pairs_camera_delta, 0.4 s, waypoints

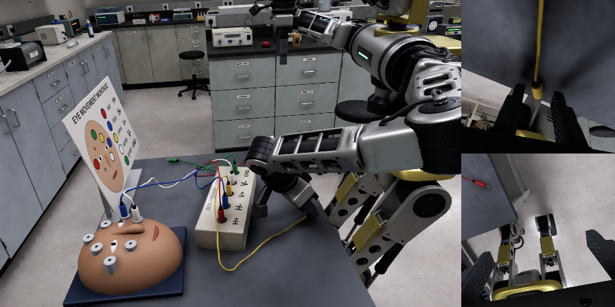R 157 -300 978, 5 88 47, 6 -48 88, 110. L 176 123 726, 54 57 61, -46 -41 79, 32. Base. Camera 487, -5 -88 -48

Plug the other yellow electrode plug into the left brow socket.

R: position x=+0 y=+0 z=+0 | L: position x=+5 y=+7 z=+7 rotation rx=+0.1 ry=+0.1 rz=+0.1 | base forward=+0 left=+0 turn_left=+0.0
